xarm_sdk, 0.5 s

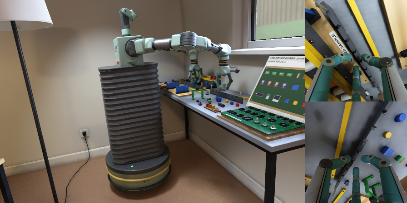R 556 -436 798, 0 0 -100, -100 0 0, 30, tips 0 -23 146, 20 11 146, -20 11 146. L 564 -8 790, 0 0 -100, -100 0 0, 30, tips 0 23 147, 20 -11 147, -20 -12 146. Base. Camera -241 -1632 1093, 24 94 -24, 96 -27 -10
right.set_servo_cartesian([556.1, -436.2, 797.6, -179.7, -0.1, -90.3])
right.set_gripper_position(179)
right.move_thumb(0.0, -23.1, 146.4)
right.move_index(19.9, 11.3, 146.4)
right.move_middle(-19.8, 11.3, 146.4)
left.set_servo_cartesian([564.0, -8.2, 789.7, -180.0, -0.3, -89.9])
left.set_gripper_position(180)
left.move_thumb(0.0, 22.9, 146.6)
left.move_index(19.9, -11.4, 146.8)
left.move_middle(-20.1, -11.9, 146.4)
base.move(0.0, 0.0, 0.0)

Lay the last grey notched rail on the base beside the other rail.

right.set_servo_cartesian([556.1, -436.2, 797.5, -179.7, -0.1, -90.3])
right.set_gripper_position(178)
right.move_thumb(0.0, -23.0, 146.4)
right.move_index(19.8, 11.1, 147.1)
right.move_middle(-19.7, 11.1, 147.1)
left.set_servo_cartesian([562.9, -7.5, 760.4, -179.9, 0.3, -89.9])
left.set_gripper_position(178)
left.move_thumb(0.0, 23.1, 146.4)
left.move_index(19.6, -11.1, 146.8)
left.move_middle(-19.7, -11.9, 146.4)
base.move(0.1, 0.2, 0.0)
